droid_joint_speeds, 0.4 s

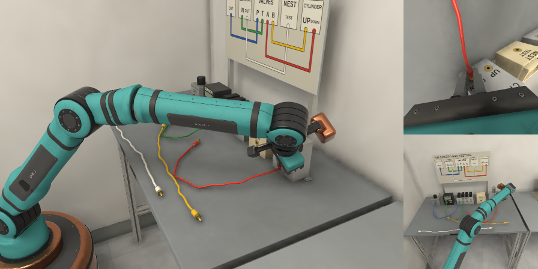R joints 42 38 55 32 89 -38, 839 -547 50, 34 42 -84, 1 90 45, 13. Camera 308 -1165 558, 37 81 -45, 90 -43 -4

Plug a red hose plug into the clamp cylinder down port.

[0.01, -0.07, 0.14, 0.10, -0.19, -0.06, 1.00]
